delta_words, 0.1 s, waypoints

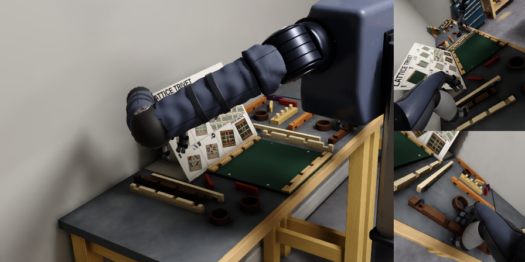R 503 843 1939, 0 100 0, -77 0 64, 33, tips 15 23 124, 24 70 125, 6 70 125, -10 40 66, -22 39 60. L -107 713 1518, 0 100 0, -59 0 -81, 43, tips 15 -17 124, 24 -76 125, 6 -76 125, -10 -40 66, -21 -39 59. Base. Camera 866, -2 39 92, 100 6 0

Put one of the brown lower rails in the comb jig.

R tipaway 0 close 6t500503500i500496500m500497500r500500500l500501500 L tipaway 0 open 1t500500500i500500500m500500500r500500501l500500500
